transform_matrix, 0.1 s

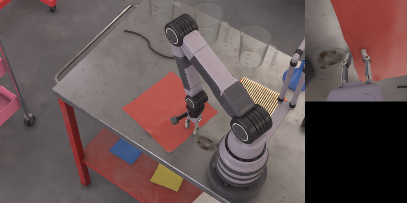R 234 -60 17, 4 -1 -100, 98 -17 4, 29. Camera -248 838 1656, 34 -46 -82, -81 -59 -1
matrix: 0.169 0.985 0.036 0.234 0.986 -0.169 -0.005 -0.060 0.001 0.037 -0.999 0.017; gripper: 0.029

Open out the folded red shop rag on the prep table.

matrix: 0.170 0.984 0.051 0.238 0.985 -0.170 -0.007 -0.061 0.002 0.051 -0.999 0.014; gripper: 0.027
